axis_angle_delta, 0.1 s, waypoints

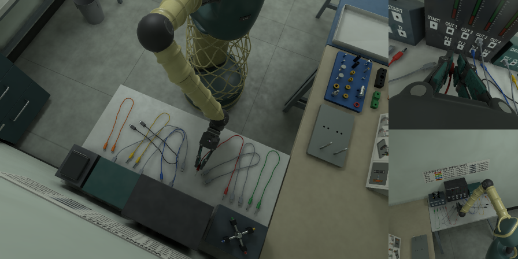R 806 -464 85, 68 -65 -34, -69 -72 0, 12. Base. Camera 983 -580 1175, -30 13 -95, 34 94 2

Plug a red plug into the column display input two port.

position: -0.5 -1.5 -0.3; rotation: 0.00 0.01 1.00 2.1; gripper: 0.7
base: 0.0 0.0 0.0
